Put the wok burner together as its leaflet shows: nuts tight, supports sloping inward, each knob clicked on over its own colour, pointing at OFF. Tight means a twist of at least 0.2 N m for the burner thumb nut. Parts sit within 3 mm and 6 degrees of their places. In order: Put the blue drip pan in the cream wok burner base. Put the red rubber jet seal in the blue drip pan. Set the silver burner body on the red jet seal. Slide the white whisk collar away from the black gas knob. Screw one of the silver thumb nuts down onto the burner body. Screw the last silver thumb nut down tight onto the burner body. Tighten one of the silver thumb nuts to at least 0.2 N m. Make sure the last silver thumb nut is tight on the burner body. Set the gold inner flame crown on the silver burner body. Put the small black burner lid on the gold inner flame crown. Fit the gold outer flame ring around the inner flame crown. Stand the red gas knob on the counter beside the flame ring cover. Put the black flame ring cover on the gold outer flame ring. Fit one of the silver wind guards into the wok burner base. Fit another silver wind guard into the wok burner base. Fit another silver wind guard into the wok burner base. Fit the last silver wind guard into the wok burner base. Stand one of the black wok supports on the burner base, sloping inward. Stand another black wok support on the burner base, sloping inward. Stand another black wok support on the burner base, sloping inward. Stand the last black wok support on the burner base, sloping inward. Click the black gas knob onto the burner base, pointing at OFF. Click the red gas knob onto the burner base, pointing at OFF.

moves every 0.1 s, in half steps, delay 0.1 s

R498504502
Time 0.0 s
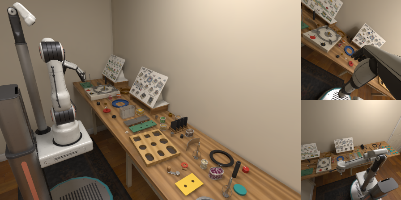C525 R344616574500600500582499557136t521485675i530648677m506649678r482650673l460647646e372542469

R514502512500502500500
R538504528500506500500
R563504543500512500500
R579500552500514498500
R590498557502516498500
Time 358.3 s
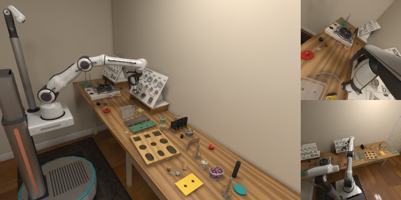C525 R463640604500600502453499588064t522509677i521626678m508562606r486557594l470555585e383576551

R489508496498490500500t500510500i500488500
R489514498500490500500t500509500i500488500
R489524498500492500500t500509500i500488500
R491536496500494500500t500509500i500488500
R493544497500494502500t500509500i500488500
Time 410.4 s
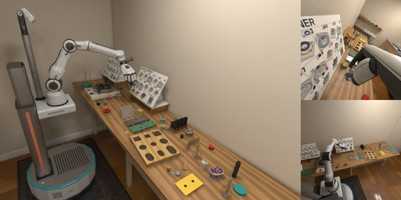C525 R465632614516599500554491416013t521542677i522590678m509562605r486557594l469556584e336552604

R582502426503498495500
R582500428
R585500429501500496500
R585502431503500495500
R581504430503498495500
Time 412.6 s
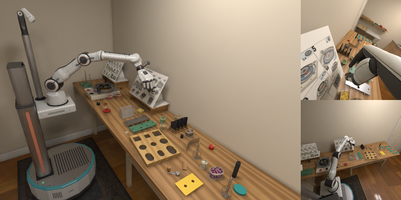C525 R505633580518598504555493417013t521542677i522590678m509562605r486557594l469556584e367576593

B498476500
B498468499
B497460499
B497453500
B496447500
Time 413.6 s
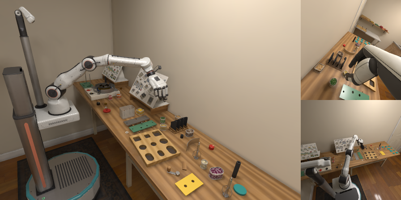C525 R530633539518598504555493417013t521542677i522590678m509562605r486557594l469556584e392576553

B495431499
B495430499
B495433499
B495436499
B496440499
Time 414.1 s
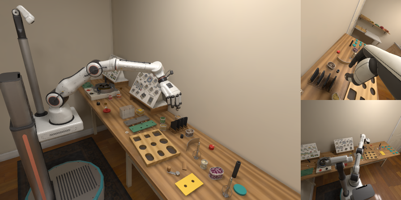C525 R549633506518598504555494417013t521542677i522590678m509562605r486557594l469556584e411576521

B496444500
B497451500
B497458499
B498465499
B498473500
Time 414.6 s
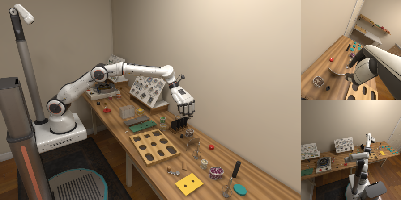C525 R564633481518598504555494416013t521542677i522590678m509562605r486557594l469556584e426576496

B499481500
B499491500
hold
hold
hold
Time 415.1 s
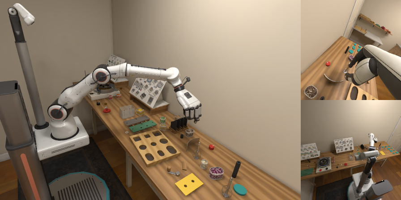C525 R569632472518598505555494417013t521542677i522590678m509562605r486557594l469556584e428572489

hold
hold
R492500499
hold
hold
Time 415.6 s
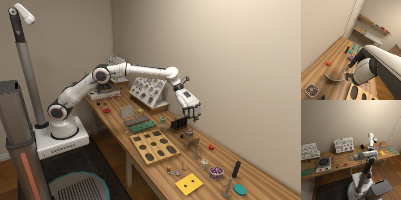C525 R569633473518598504555493416013t521542677i522590678m509562605r486557594l469556584e427572489

hold
R493522503
R495546505
R497570505
R497582505
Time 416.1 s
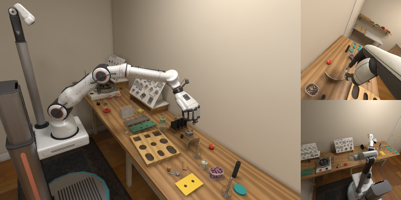C525 R569639473518598504555493416013t521542677i522590678m509562605r486557594l469556584e428573490

R495586507500498498500
R493584507
R495582505
R497576505
R496556503
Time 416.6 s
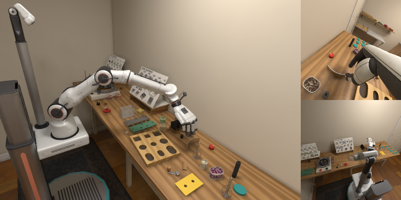C525 R569662475518598504555493417013t521542677i522590678m509562605r486557594l469556584e430576490

R494538503
R494518501
hold
R496500501
hold
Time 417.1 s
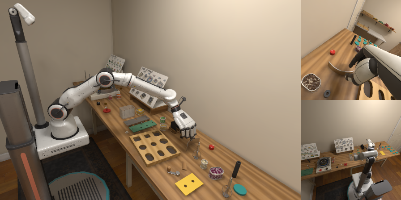C525 R569669475519598504555493417013t521542677i522590678m509562605r486557594l469556584e432578490

hold
R494500501
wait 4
R494500501
R492500501
hold
hold
hold
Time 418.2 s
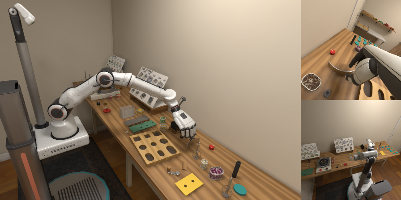C525 R569669475519598504555493417013t521542677i522590678m509562605r486557594l469556584e432578490

R510504510
R524510520
R524522522
R517530513
R507532505
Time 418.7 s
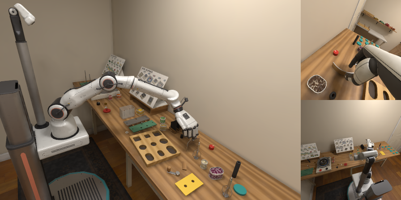C525 R574672479518598504555493417013t521542677i522590678m509562605r486557594l469556584e436584492

R498532500
R494528499
R494524499
R494514501
R494506501
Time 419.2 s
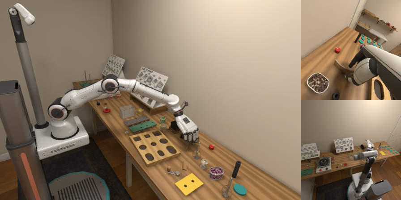C525 R575680479518598504555493417013t521542677i522590678m509562605r486557594l469556584e439589492

hold
hold
Rt500506500i500495500
hold
Rt500505500i500494500
Rt500505500i501494500
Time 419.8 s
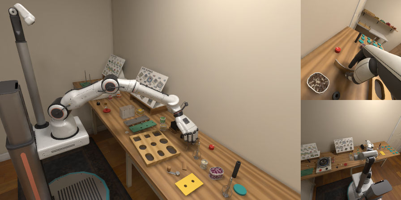C525 R575680479519598504555493417006t522547677i522586678m509562605r486557594l469556584e439589492

Rt500504500i501494500
Rt500505500i501494500
Rt499505500i500494500
Rt499505500i500494500
Rt500505500
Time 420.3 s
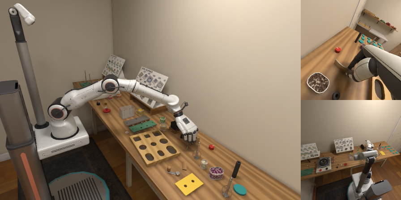C525 R575680479519598504555493417000t521554677i523577679m508561605r486557594l469556584e439589492

Rt501503499i501495498
Rt501509496i502489496m501500497r500500497l501500498
Rt502516494i503484493m501500495r500500496l501501496
Rt502518493i503483493r500500496
Rt502517494m500500495r500500496l501501496
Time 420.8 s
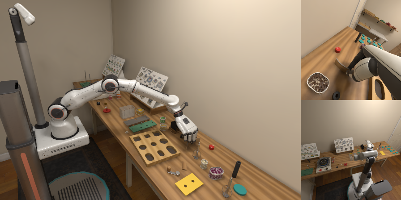C525 R575680479518598504555493417000t522556676i524574678m509562601r486557590l470557581e439589492

Rm500500496r500500496l501501497
Rm500500496r500501496l500501497
Rm500500496r500501496l500501497
R494484501m500500496r499501496l500501497
R496458501m500500496r499501496l500501497
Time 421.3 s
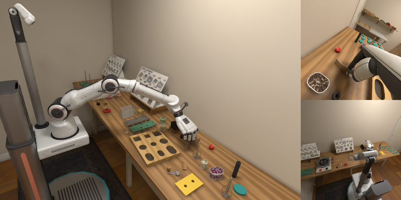C525 R575680479518598504555493417000t522556676i523574678m509562594r486558584l470558576e439589492

R496440501m500501496l500501497
R492442501r500502498
R492460501m500502498r500502498
R494484501
hold
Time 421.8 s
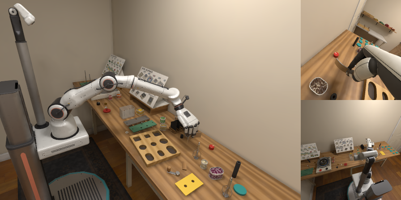C525 R575667479519598504555493417000t522556676i523574678m509564589r486560580l469559572e436585492

hold
hold
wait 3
R492472501
R492442501
R489414504
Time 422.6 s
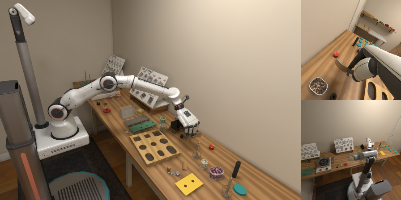C525 R575666479518598504555493417000t522556676i523574678m509564589r486560580l469559572e436584492

R482412512500498500500
R461426532500494500500
R440454552498488500500
R427478565498486500500
R419492568500486502500
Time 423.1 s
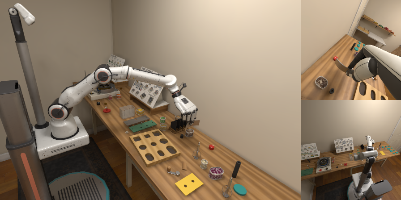C525 R568646485519598505559492420000t522556676i523574678m509564589r486560580l469559572e426572493

R415500569500484502500
R417502566500484502500
R417502568500484502500
R417502570500484502500
R415502571500484502500
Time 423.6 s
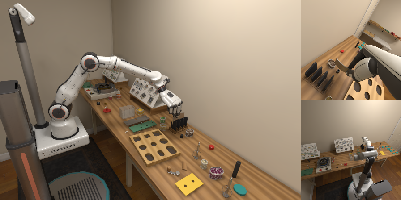C525 R547645504519598507571491430000t522556676i523574678m509564589r486560580l469559572e408557496

R415502571500486502500
R415502571501486504500
R414504571501484504500
R415502571501484504500
R416502573501484504500
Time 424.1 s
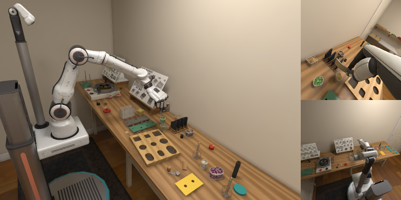C525 R524645523518598509580491440000t521556676i523574678m509564589r486560580l469559572e391549497

R419502576500484502500
R417504577500484502500
R418504574501484504500
R418504572501484504500
R418506572501484504500
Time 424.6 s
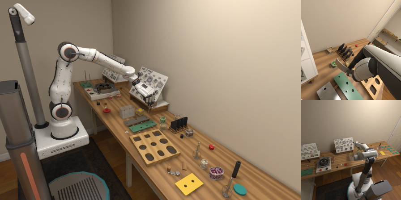C525 R502645542516598511588491453000t521556676i523574678m509564589r486560580l469559572e379545496

R418506572501482504500
R418506574501482504500
R420506572500484502500
R418506572500484502500
R415504571501484504500
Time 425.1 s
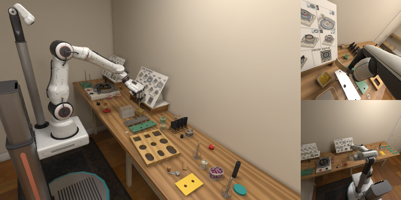C525 R481645562514598513594491467000t521556676i523574678m509564589r486560580l469559572e371543494

R417502568501484504500
R417498568501482504500
R417498570501482504500
R417500570500484502500
R420504572500484502500
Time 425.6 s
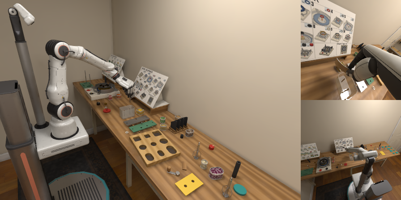C525 R458645580512598515598491481000t521556676i523574678m509564589r486560580l469559572e367543494

R420504572501484504500
R420506572501484504500
R418508572500482502500
R417508570500482502500
R417502570501484504500
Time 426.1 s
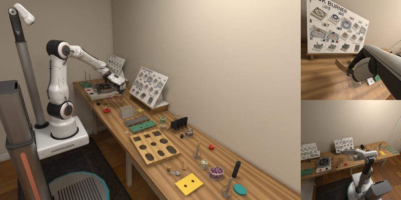C525 R437645599509598516600491496000t521556676i523574678m509564589r486560580l469559572e366544499

R418500572501484504500
R420500574500484502500
R420502574500484502500
R417504577500482502500
R419504576500482502500
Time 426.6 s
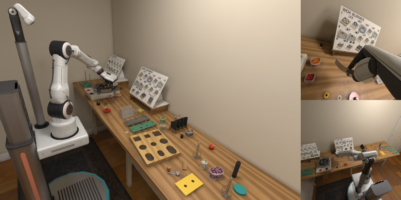C525 R415645618506598517599492510000t521556676i523574678m509564589r486560580l469559572e364546508

R421502576500484502500
R420500574502484502500
R419502570502484502500
R419502570502484502500
R419502570500484502500
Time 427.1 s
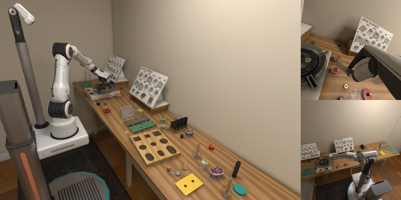C525 R393646637504598517596492525000t521556676i523574678m509564589r486560580l469559572e360550520

R418502572500482502500
R416500575502482502500
R418500574502484502500
R418500574502484502500
R419506576502484500500
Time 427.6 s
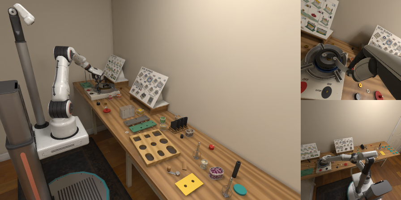C525 R371645656500599517592493540000t521556676i523574678m509564589r486560580l469559572e354557533

R422514573502484500500
R438544560502488502500
R460568538502492502500
R479570520
R491552508
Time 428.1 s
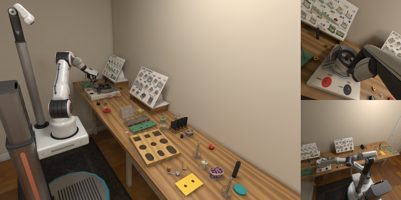C525 R353654672499599516586493550000t521556676i523574678m509564589r486560580l469559572e347569546

R498528502
hold
hold
hold
hold
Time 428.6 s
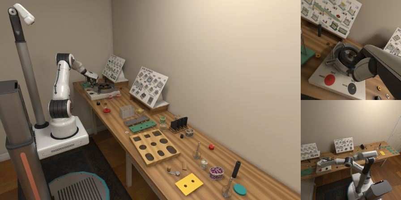C525 R353661673498598518586493551000t521556676i523574678m509564589r486560580l469559572e347571547

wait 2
R499504504
R499508504502498498500
R499512506
R499512506502498498500
R501512504
R498512502500500498500
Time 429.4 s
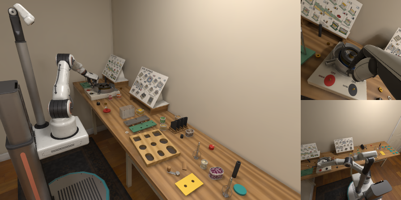C525 R353663673499598519585491552000t521556676i523574678m509564589r486560580l469559572e347571548

R496512503
R496514503
R496514503
R496514503
R496512503
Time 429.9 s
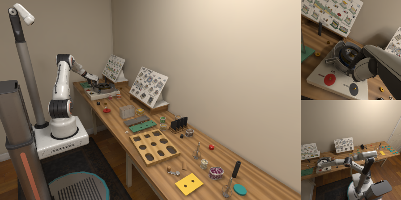C525 R353666673500598518585491552000t521556676i523574678m509564589r486560580l469559572e347572549

R496512503
R496510503
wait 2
Rt502509497i502491497
Rt500501500i500499500
R496500503t500499500i500501500
R496498503t500499500i500501500
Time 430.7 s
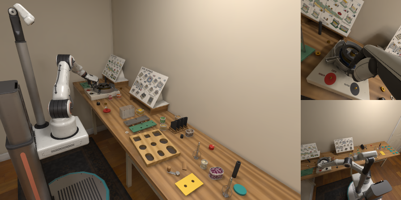C525 R353668673500598518585491552000t521556676i524575678m509564589r486560580l469559572e346573549

R498498502t500498499i500502499
R498492502t500498500
R498474502t500492500i498510499m500500503r500498503l500499502
R496456503i498509500m500498509r500497509l500499505
R496450503t501496501m500499506r500500507l500498504
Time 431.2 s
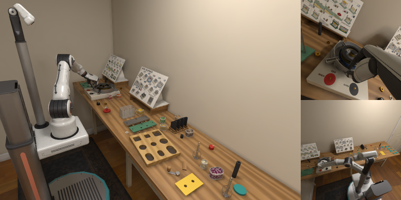C525 R353665673500598518585491552000t521551676i523579677m509564590r486560580l469559573e347572548

R496454503m499499509r500499504l501498507
R496474503m499499508r500500503l501499505
hold
Rm500500503r500500503l500500502
R496502503r500500503l500500502
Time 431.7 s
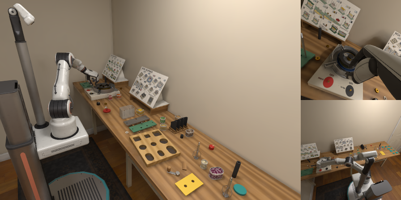C525 R353656673500598518585491552006t522547677i522586678m509561604r486558590l469557581e347569546

Rm500500501r500500503
Rr500499502l501499501
Rl501499501
R497502505
hold
hold
